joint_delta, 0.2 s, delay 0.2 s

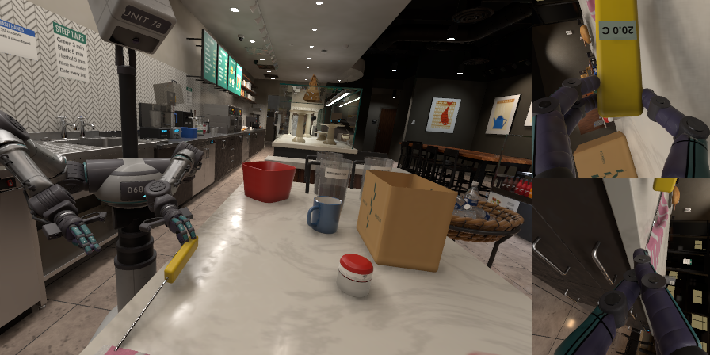R joints 143 32 19 114 -10 25 -33, 464 -156 900, 87 32 -37, 35 13 93, 0, tips 0 15 94, 8 14 104, -8 14 103. L joints 118 -11 38 58 63 44 -88, 563 6 922, 94 8 -32, -33 18 -93, 26, tips 0 18 95, 8 -20 96, -8 -19 96. Torso joints 168. Camera 1007 -164 1176, -76 61 -22, 61 79 8

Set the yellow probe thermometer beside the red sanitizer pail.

R496504505498505502507500t500509494i500492498m500496500 L500501502501503501502485t500470481i500527489m500521492
